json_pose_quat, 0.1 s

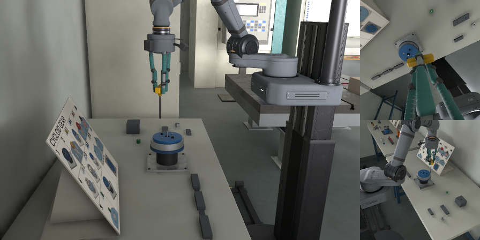R 541 105 270, 0 0 -100, 26 -97 0, 30. Base. Camera 558 1329 532, -7 -95 -30, -100 7 2
{"arm": {"position": [0.541, 0.105, 0.270], "rotation": [0.000, 0.992, 0.129, 0.000], "gripper": 0.030}, "base": [0.000, 0.000, 0.000]}

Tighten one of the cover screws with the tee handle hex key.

{"arm": {"position": [0.526, 0.135, 0.272], "rotation": [0.000, 0.981, 0.192, 0.001], "gripper": 0.020}}
